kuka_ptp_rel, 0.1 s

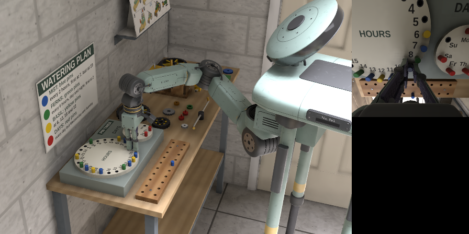R joints 32 105 -77 106 -72 98 -117, 649 183 82, 0 0 -100, 25 -97 0, 10. Torso joints 597. Base. Camera -244 1309 1045, 46 -73 -51, -84 -54 2

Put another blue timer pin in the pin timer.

GRIP(25.2)
